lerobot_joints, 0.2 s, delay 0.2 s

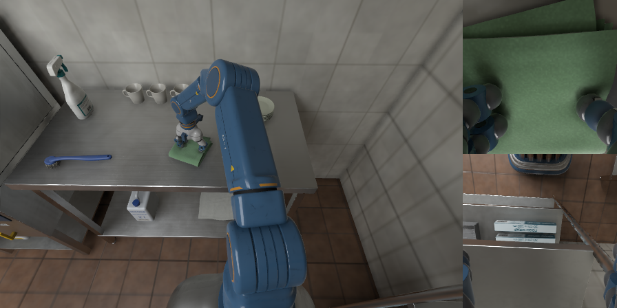R joints -42 35 -15 115 -14 42 -50, 379 11 1101, 0 0 -100, 0 100 0, 115, tips 0 -72 116, 15 70 117, -15 70 117. L joints 99 46 -25 77 36 45 20, -193 669 936, -2 1 -100, 91 -41 -2, 60, tips 0 42 116, 15 -41 117, -15 -40 117. Torso joints 305. Camera -21 75 1633, -1 62 -79, 100 1 0
{"right_j1.pos": -42.2, "right_j2.pos": 34.6, "right_j3.pos": -14.9, "right_j4.pos": 115.5, "right_j5.pos": -13.7, "right_j6.pos": 41.6, "right_j7.pos": -49.7, "right_grip.pos": 100, "right_thumb_x.pos": 0.0, "right_thumb_y.pos": -71.6, "right_thumb_z.pos": 115.8, "right_index_x.pos": 15.3, "right_index_y.pos": 70.4, "right_index_z.pos": 117.4, "right_middle_x.pos": -15.3, "right_middle_y.pos": 70.4, "right_middle_z.pos": 117.4, "left_j1.pos": 99.2, "left_j2.pos": 45.9, "left_j3.pos": -24.6, "left_j4.pos": 77.3, "left_j5.pos": 35.7, "left_j6.pos": 44.7, "left_j7.pos": 19.7, "left_grip.pos": 52, "left_thumb_x.pos": 0.0, "left_thumb_y.pos": 42.3, "left_thumb_z.pos": 116.0, "left_index_x.pos": 15.1, "left_index_y.pos": -40.5, "left_index_z.pos": 117.4, "left_middle_x.pos": -15.5, "left_middle_y.pos": -40.3, "left_middle_z.pos": 117.3, "t1.pos": 305.0}

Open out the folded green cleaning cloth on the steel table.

{"right_j1.pos": -42.2, "right_j2.pos": 34.6, "right_j3.pos": -14.9, "right_j4.pos": 115.4, "right_j5.pos": -13.7, "right_j6.pos": 41.6, "right_j7.pos": -49.7, "right_grip.pos": 100, "right_thumb_x.pos": 0.0, "right_thumb_y.pos": -71.6, "right_thumb_z.pos": 115.8, "right_index_x.pos": 15.3, "right_index_y.pos": 70.4, "right_index_z.pos": 117.4, "right_middle_x.pos": -15.3, "right_middle_y.pos": 70.4, "right_middle_z.pos": 117.4, "left_j1.pos": 98.2, "left_j2.pos": 42.6, "left_j3.pos": -21.6, "left_j4.pos": 83.8, "left_j5.pos": 34.0, "left_j6.pos": 40.2, "left_j7.pos": 9.8, "left_grip.pos": 53, "left_thumb_x.pos": 0.0, "left_thumb_y.pos": 42.8, "left_thumb_z.pos": 116.2, "left_index_x.pos": 15.6, "left_index_y.pos": -40.8, "left_index_z.pos": 117.6, "left_middle_x.pos": -14.5, "left_middle_y.pos": -40.3, "left_middle_z.pos": 117.3, "t1.pos": 304.9}
